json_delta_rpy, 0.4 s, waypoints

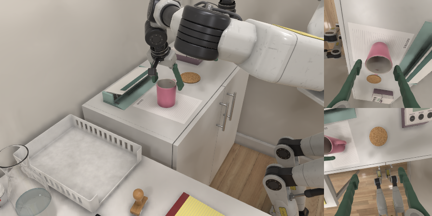R 510 46 983, 0 0 -100, 0 -100 0, 124. L 642 244 898, 1 -34 -94, 100 3 0, 101. Camera 170 1058 1469, 42 -68 -60, -85 -52 0

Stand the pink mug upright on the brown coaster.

{"right": {"position": {"x": 0.0, "y": 0.0, "z": -0.1}}, "left": {"position": {"x": 0.9, "y": 0.5, "z": -14.2}, "rotation": {"roll": -0.1, "pitch": 0.2, "yaw": 0.2}, "grip": 0.81}}
